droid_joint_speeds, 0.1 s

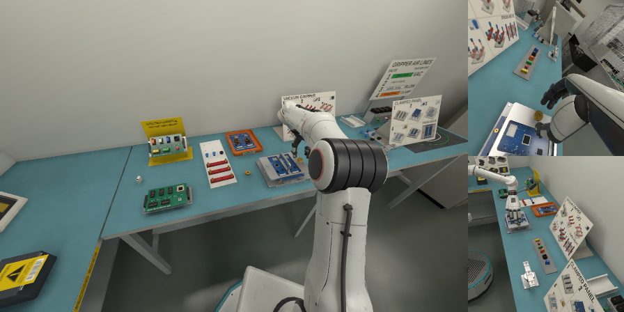R joints -13 33 76 -63 82 71, 740 29 102, 0 -1 -100, 39 -92 0, 47, tips 21 32 177, 34 101 178, 9 101 178, -14 58 93, -30 55 85. Torso joints 473. Base. Head 18 42. Camera 22 183 667, 70 23 -67, 31 -95 0

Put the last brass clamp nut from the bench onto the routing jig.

[-0.16, -0.39, 0.22, 0.07, -0.13, -0.31, 0.65, 0.000, 0.000, 0.000, 0.000, 0.000, 0.000, 0.000, 0.000, 0.000, 0.000, 0.000, 0.000, 0.000, 0.000, 0.000, -0.001, 0.000, 0.000, 0.00, 0.00, 0.00]
